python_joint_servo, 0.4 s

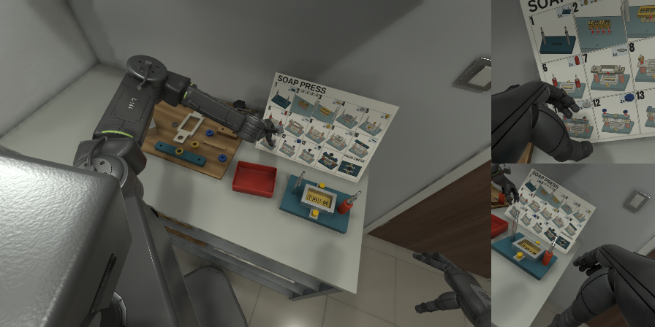R joints 62 54 -48 98 95 -68 -5, 542 -188 251, -10 26 -96, 72 68 12, 81, tips 13 -10 103, 18 89 104, 3 90 105, -11 90 102, -24 88 86. L joints 90 69 -113 112 34 -65 131, 544 354 118, 36 -21 -91, -52 -85 0, 42, tips 13 -12 104, 20 -66 105, 5 -66 105, -8 -34 55, -18 -33 50. Torso joints 792. Base. Camera 187 -57 753, 29 47 -83, 88 -47 4
right.servo_j([1.078, 0.947, -0.842, 1.711, 1.654, -1.180, -0.079])
right.gripper.move(0.081)
right.move_thumb(0.013, -0.010, 0.103)
right.move_index(0.018, 0.089, 0.104)
right.move_middle(0.003, 0.090, 0.105)
right.move_ring(-0.011, 0.090, 0.102)
right.move_little(-0.024, 0.088, 0.086)
left.servo_j([1.575, 1.200, -1.967, 1.958, 0.586, -1.128, 2.295])
left.gripper.move(0.042)
left.move_thumb(0.013, -0.012, 0.104)
left.move_index(0.020, -0.066, 0.105)
left.move_middle(0.005, -0.066, 0.105)
left.move_ring(-0.008, -0.034, 0.055)
left.move_little(-0.018, -0.033, 0.050)
torso.move(0.792)
base.move(0.000, 0.000, 0.000)

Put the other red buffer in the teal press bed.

right.servo_j([1.081, 0.945, -0.842, 1.710, 1.654, -1.183, -0.078])
left.servo_j([1.577, 1.388, -2.000, 1.895, 0.572, -1.126, 2.392])
left.move_thumb(0.012, -0.012, 0.104)
torso.move(0.790)
